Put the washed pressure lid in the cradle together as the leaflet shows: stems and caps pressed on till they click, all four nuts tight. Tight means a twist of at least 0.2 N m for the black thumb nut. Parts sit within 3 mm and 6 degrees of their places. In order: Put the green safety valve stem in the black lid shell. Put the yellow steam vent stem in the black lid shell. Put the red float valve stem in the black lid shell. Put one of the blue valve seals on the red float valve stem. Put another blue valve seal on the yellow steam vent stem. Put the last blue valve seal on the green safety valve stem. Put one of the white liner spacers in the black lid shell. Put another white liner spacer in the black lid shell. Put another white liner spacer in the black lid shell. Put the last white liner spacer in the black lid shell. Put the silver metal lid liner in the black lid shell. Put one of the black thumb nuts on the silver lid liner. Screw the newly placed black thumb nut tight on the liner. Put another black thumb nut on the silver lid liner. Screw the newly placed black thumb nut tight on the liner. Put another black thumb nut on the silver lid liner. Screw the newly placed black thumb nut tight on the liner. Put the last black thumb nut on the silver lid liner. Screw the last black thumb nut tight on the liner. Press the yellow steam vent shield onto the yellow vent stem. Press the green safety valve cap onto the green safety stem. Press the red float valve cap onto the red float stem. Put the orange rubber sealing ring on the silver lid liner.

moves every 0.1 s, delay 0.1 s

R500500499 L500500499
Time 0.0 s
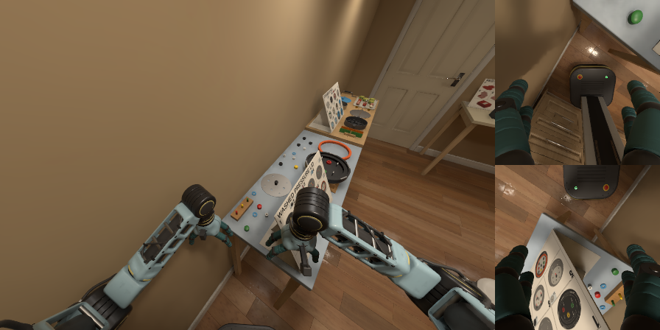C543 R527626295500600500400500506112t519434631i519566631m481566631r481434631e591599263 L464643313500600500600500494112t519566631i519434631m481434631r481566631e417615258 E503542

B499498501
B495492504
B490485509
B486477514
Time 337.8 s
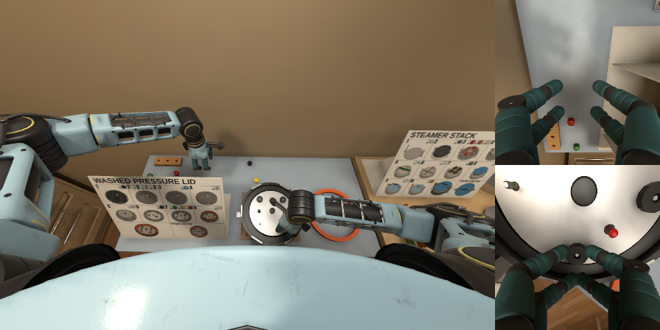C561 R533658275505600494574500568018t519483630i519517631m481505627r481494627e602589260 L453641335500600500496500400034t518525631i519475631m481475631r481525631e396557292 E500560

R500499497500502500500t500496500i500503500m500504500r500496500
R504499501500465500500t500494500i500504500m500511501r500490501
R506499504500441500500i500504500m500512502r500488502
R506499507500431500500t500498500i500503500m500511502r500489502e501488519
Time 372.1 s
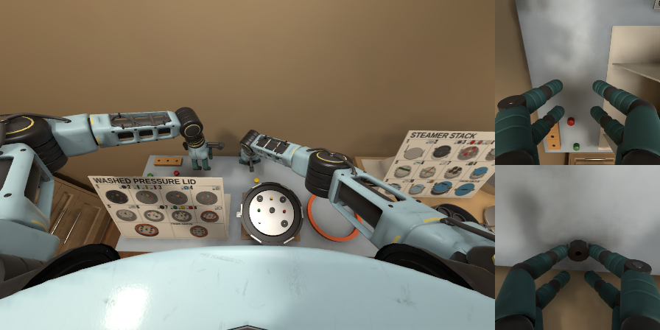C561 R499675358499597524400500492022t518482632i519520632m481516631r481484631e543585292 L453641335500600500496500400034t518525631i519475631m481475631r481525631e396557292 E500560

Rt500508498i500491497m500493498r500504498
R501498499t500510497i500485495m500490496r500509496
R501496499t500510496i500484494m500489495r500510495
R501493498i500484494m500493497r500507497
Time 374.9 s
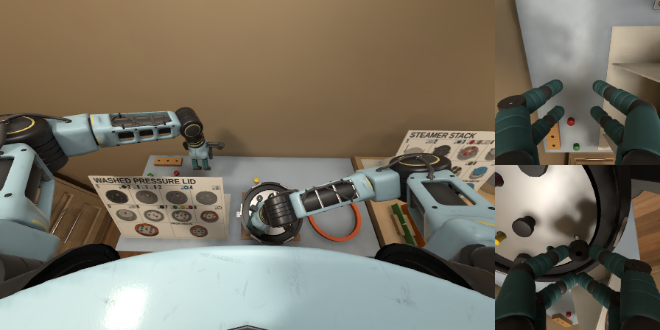C561 R503652281479597511456500410020t518484631i519520631m481506628r481492628e588580286 L453641335500600500496500400034t518525631i519475631m481475631r481525631e396557293 E500560

hold
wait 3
R500500500
R499500500
hold
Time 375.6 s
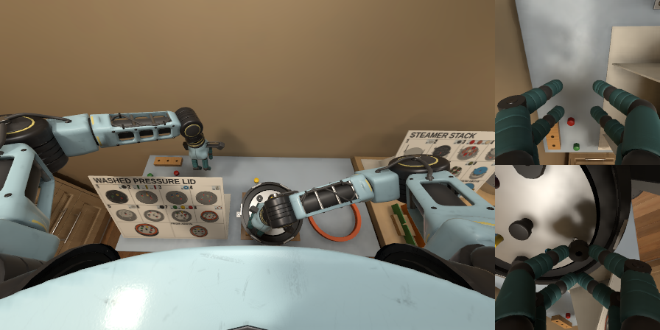C561 R503653280479597511456500410020t518484631i519520631m481506628r481492628e588580286 L453641335500600500496500400034t518525631i519475631m481475631r481525631e396557293 E500560

hold
hold
R501500500
R502500502
R502502502
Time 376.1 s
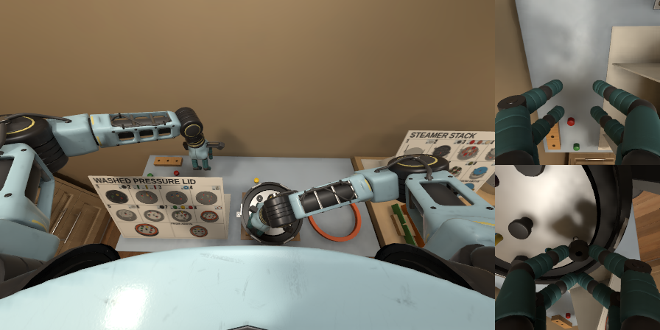C561 R503653281479597511456500410020t518484631i519520631m481506628r481492628e588580286 L453641335500600500496500400034t518525631i519475631m481475631r481525631e396557293 E500560

R501505501
R500506500
R500507499
R500506499
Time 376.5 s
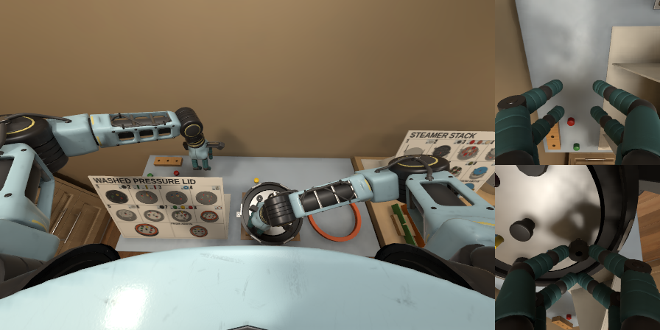C561 R503655282479597511456500410020t518484631i519520631m481506628r481492628e588580286 L453641335500600500496500400034t518525631i519475631m481475631r481525631e396557293 E500560

R500506498
hold
hold
R501500499
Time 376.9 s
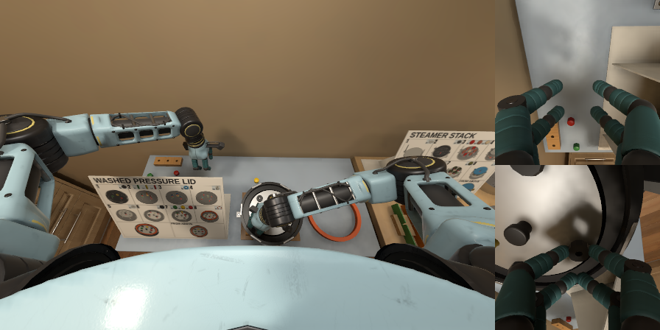C561 R503657281479597511456500410020t518484631i519520631m481506628r481492628e588581286 L453641335500600500496500400034t518525631i519475631m481475631r481525631e396557293 E500560

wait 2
R500499499t500504498i500492497m500499499r500501499
R500498499t501500500i500501500m500499500r500499500
R500495499t500498500i500502500m500502500r500498500
R501491499t500496500i500504500m500504500r500496500
R501486499t500492500i500508500m500513502r500489502e501492505
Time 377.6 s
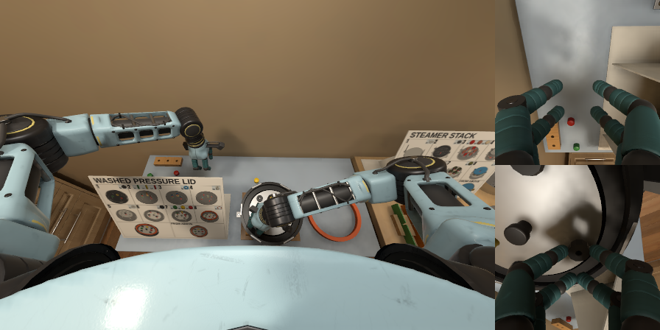C561 R503656281479597511456500410024t519482631i519522631m481506628r481491628e588581286 L453641335500600500496500400034t518525631i519475631m481475631r481525631e396557293 E500560

R500483499500499500500t500494500i500506500m500515503r500488503
R499486499500493499500i500501500m500513503r500489503
R499490498500484498500t500498500i500499500m500509502r500492502
R499494496500474498500r500494501
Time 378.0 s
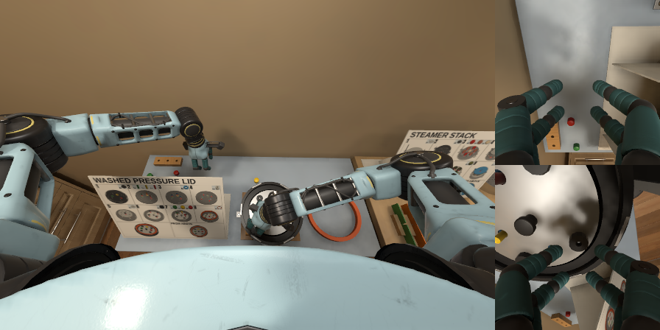C561 R503651281479597510458500409036t519475631i519527631m481520630r481480630e588578287 L453641335500600500496500400034t518525631i519475631m481475631r481525631e396557293 E500560

R499496495499466498500m500503500
R499497494499460497500m500502500
R499497493500457496500
R500497493501456496500
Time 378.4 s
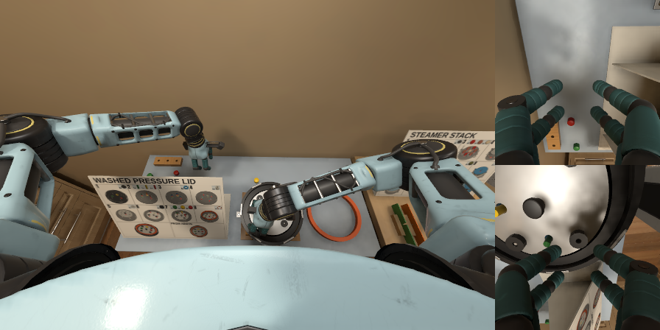C561 R503649280479598502494501400036t519474631i519526631m481525631r481475631e586573291 L453641335500600500496500400034t518525631i519475631m481475631r481525631e396557293 E500560

R500497492501456497500
R501498493501456497500
R503501493501456497500
R503502494502456497500
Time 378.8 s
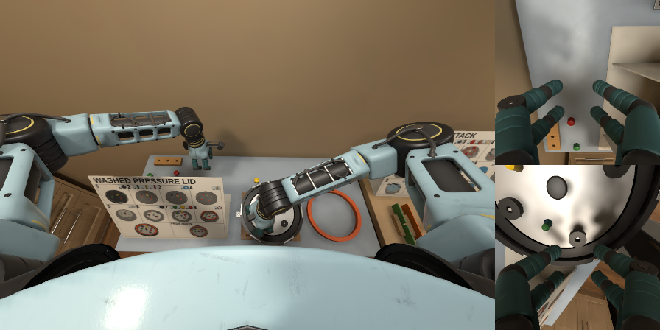C561 R503649277485599493545501411036t519474631i519526631m481526631r481474631e581567297 L453641335500600500496500400034t518525631i519475631m481475631r481525631e396557293 E500560

R503503493502456497500
R504503494503456498500
R505503495503457498500
R506503495503461499500
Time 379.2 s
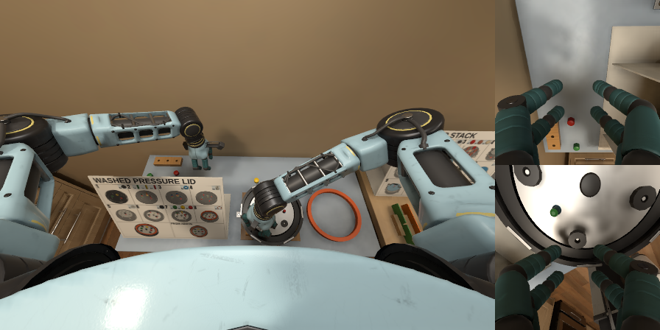C561 R504650276493599490584501446036t519474631i519526631m481526631r481474631e574562300 L453641335500600500496500400034t518525631i519475631m481475631r481525631e396557293 E500560

R505503497503465499500
R505503497502473499500
R503503498502481499500
R503502498501490500500
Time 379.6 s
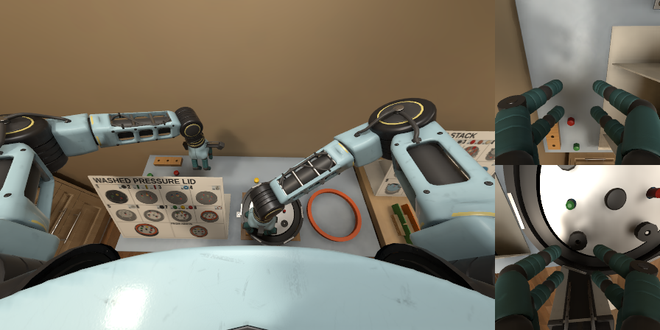C561 R506651275498600491599501484036t519474631i519526631m481526631r481474631e569559302 L453641335500600500496500400034t518525631i519475631m481475631r481525631e396557293 E500560

hold
hold
hold
R500505500
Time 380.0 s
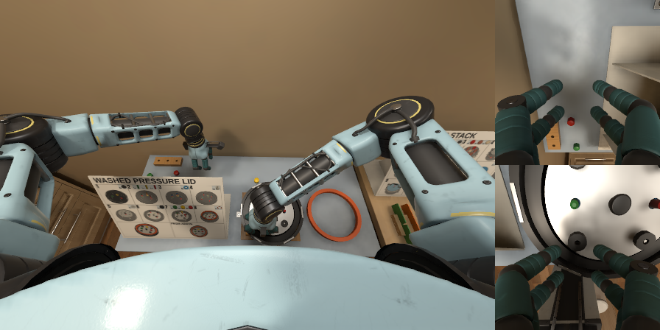C561 R507651274499600492600501496036t519474631i519526631m481526631r481474631e569559303 L453641335500600500496500400034t518525631i519475631m481475631r481525631e396557293 E500560

R500510501
R500513501
R501512500t500505500i500494500m500495500r500505500
R501509499
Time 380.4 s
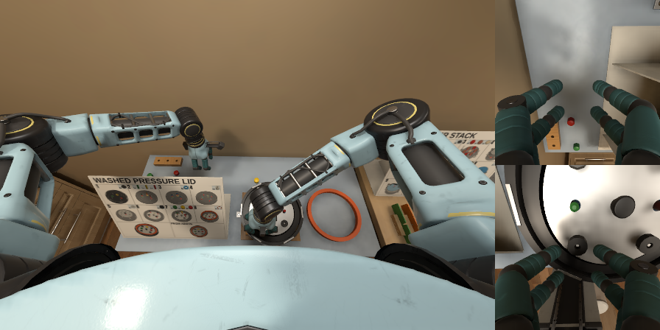C561 R507654275499600492600500496036t519474631i519526631m481526631r481474631e568560303 L453641335500600500496500400034t518525631i519475631m481475631r481525631e396557293 E500560

R500506499500503500500t500505500i500494500m500495500r500505500
R497503499500520500500t500505500i500494500m500495500r500505500
R494501500500540500500t500505500i500494500m500495500r500505500
R492500502500557500500t500504498i500492497m500493498r500507498
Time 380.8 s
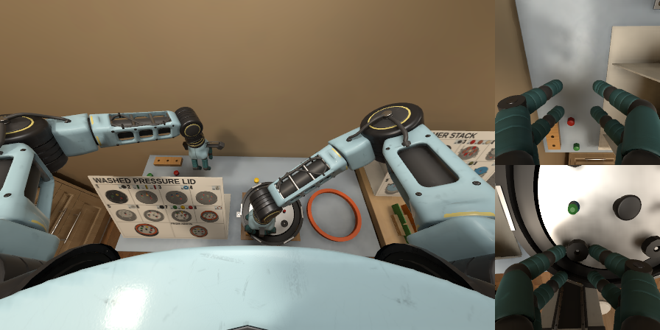C561 R506657275499600491600500493026t519479631i519521632m481521631r481479631e568562302 L453641335500600500496500400034t518525631i519475631m481475631r481525631e396557293 E500560

R492500504500567500500t500513494i500477490m500480491r500520491
R493500506501571500500t500520490i500466481m500470483r500530483
R494500508501573500500t500522490i500464479m500473484r500527484
R496499509501574500500t500523489i500462477m500478486r500522486
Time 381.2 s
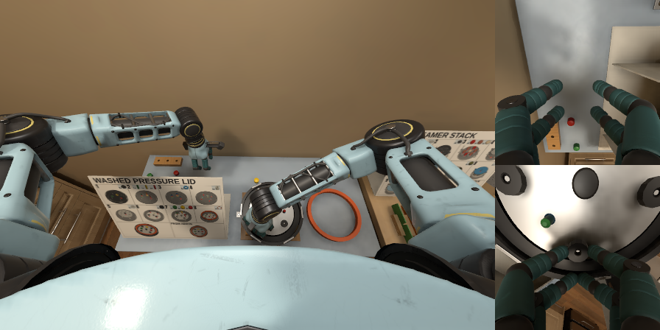C561 R503657277494600494566500425019t518483630i519518631m481505626r481494626e573570298 L453641335500600500496500400034t518525631i519475631m481475631r481525631e396557292 E500560

R498499510500573500500t500518492i500470485m500483490r500517490
R500499509500569500500t500506498i500489496m500494497r500506497
R501499508501558500500t500499500i500501500m500501500r500499500
R500499502501521500500t500497500i500503500m500503500r500497500
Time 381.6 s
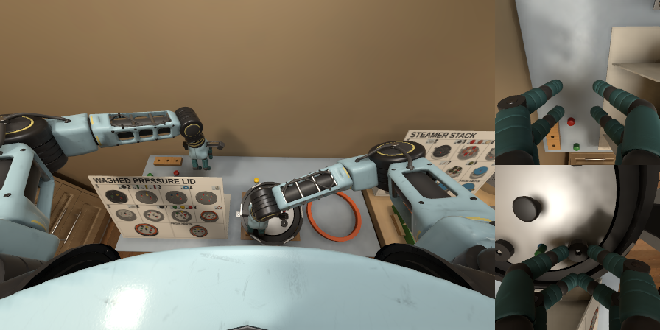C561 R502657280492600501485500401019t518483630i519519631m481505626r481494626e578579292 L453641335500600500496500400034t518525631i519475631m481475631r481525631e396557293 E500560

R499498496501481500500t500496500i500504500m500504500r500496500
R499498491500449500500e492479515
R501498489500434500500t500498500
R503499489500429500500m500508502r500492502
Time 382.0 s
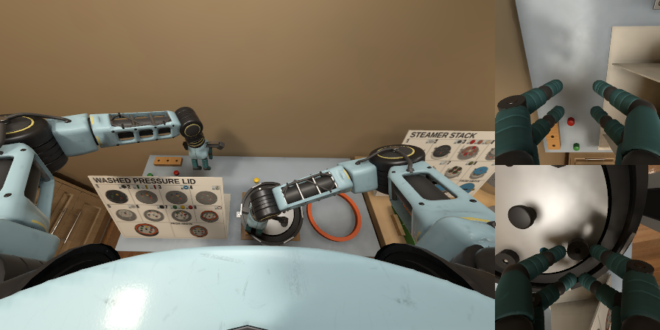C561 R502657280492600501487500401028t518479630i519523631m481509626r481491626e578579293 L453641335500600500496500400034t518525631i519475631m481475631r481525631e396557293 E500560

R505499489500427500500t500499501m500510504r500490504
R507499490500427500500t500499501m500511504r500490504
R509499492500427500500t500503501i500494500m500502503r500498503
R510500494500431500500t500504500
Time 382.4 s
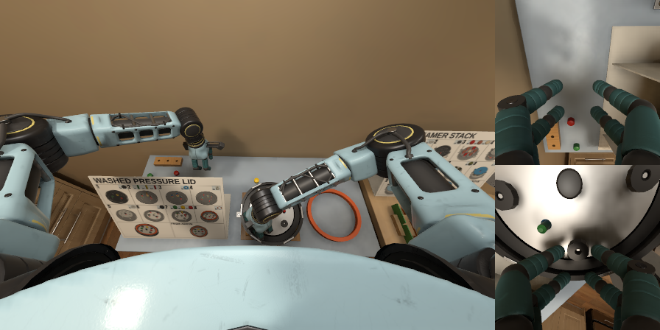C561 R503657276494600495567501426030t518477631i519523631m481518630r481482630e573570298 L453641335500600500496500400034t518525631i519475631m481475631r481525631e396557293 E500560

R509501497499442500500t500505500i500494500m500496501r500504501
R503501499499479500500t500501500i500498499m500499500r500501500
R497501500500519500500t500509496i500484493m500486494r500514494
R494501502500551500500t500518492i500471485m500474486r500526486
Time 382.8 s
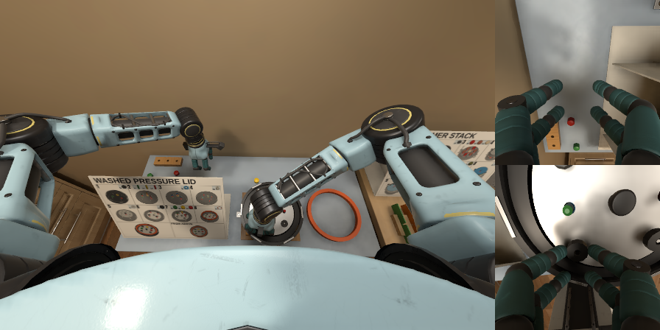C561 R506657275498600492599501484023t518481631i519520632m481517631r481483631e569563302 L453641335500600500496500400034t518525631i519475631m481475631r481525631e396557293 E500560

R492501504500566500500t500523488i500463478m500469480r500532480
R493500506500572500500t500522490i500464479m500478486r500522486
R494500508500573500500t500523490i500463479m500478486r500522486
R496499509500573500500
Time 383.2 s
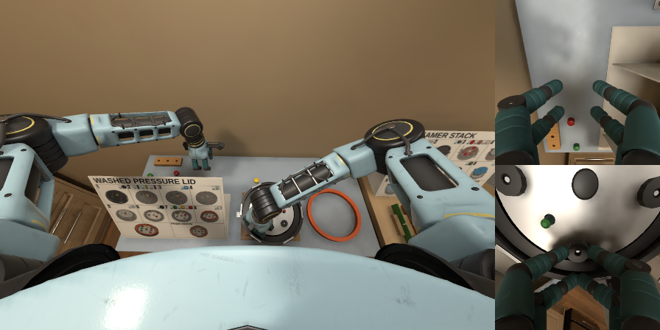C561 R503657277494600495566500425018t518483630i519518631m481505626r481495626e573570298 L453641335500600500496500400034t518525631i519475631m481475631r481525631e396557293 E500560

R498499510500573500500t500517493i500471486m500483490r500517490
R500499509501569500500t500506498i500489496m500494497r500506497
R501500507501558500500t500499500i500501500m500501500r500499500
R500499502501521500500t500496500i500503500m500503500r500497500
